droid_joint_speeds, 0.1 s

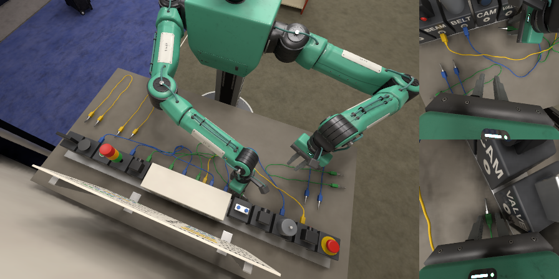R joints 86 -17 -98 58 76 -67 5, 624 274 22, 29 18 -94, 93 -29 23, 28. L joints 70 83 -59 122 90 -86 13, 485 410 158, 23 -11 -97, -43 -90 0, 21. Torso joints 564. Base. Camera 784 187 819, -38 -13 -91, -37 93 2

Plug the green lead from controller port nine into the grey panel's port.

[-0.01, 0.00, -0.01, 0.01, -0.01, 0.01, 0.01, 0.75, 0.00, 0.00, 0.00, 0.00, 0.00, 0.00, 0.00, 0.81, 0.000, 0.000, 0.000, 0.00]
